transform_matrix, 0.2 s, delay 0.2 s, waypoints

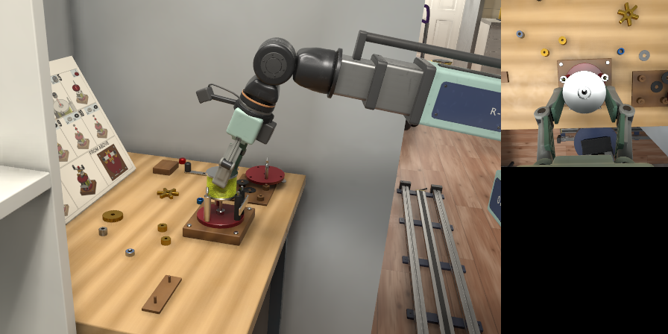R 676 -11 114, 35 -4 -94, -13 -99 0, 58. Base. Camera 557 847 466, 8 -93 -36, -99 -10 4
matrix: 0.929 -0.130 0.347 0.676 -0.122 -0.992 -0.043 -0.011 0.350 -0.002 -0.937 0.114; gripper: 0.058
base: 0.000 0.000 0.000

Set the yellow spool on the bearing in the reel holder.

matrix: 0.932 -0.129 0.339 0.676 -0.121 -0.992 -0.045 -0.009 0.342 0.001 -0.940 0.102; gripper: 0.053
base: 0.000 -0.001 0.000
